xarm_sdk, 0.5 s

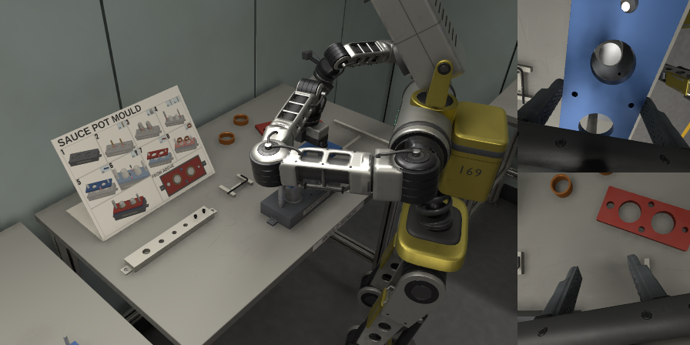R 419 -303 185, 46 -10 -88, -21 -98 0, 60. L 340 -48 155, 0 0 -100, -93 36 1, 96. Base. Camera 76 1055 944, 28 -75 -60, -94 -35 1
right.set_servo_cartesian([418.8, -302.5, 184.7, -180.0, -28.1, -12.4])
right.set_gripper_position(462)
left.set_servo_cartesian([340.4, -47.7, 154.8, 179.7, 0.0, -111.4])
left.set_gripper_position(741)
base.move(0.0, 0.0, 0.0)

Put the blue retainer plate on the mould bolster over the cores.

right.set_servo_cartesian([418.7, -302.4, 184.7, -180.0, -28.1, -12.4])
left.set_servo_cartesian([340.2, -46.9, 145.4, 180.1, 0.4, -111.4])
left.set_gripper_position(664)
